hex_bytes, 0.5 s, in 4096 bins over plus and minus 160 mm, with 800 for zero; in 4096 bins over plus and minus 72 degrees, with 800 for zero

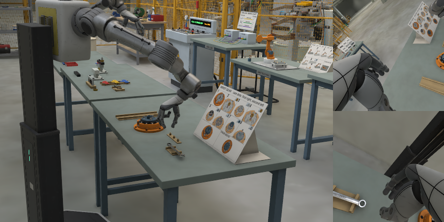R 20 641 1956, -3 100 -5, -98 -4 -19, 26, tips 15 29 134, 25 71 135, 6 70 135, -11 43 72. L -208 276 2587, 0 100 0, -98 0 22, 104, tips 9 10 133, 25 -112 135, 6 -113 135, -11 -113 131. Base. Camera 743, 0 28 96, 100 -2 0

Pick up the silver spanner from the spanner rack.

C4C78F9288057A56E5C8C7FB8187FF8008077FC8008007FA8008007FC8037FD7FF800800800000800800800800800800800800800800800800800800800
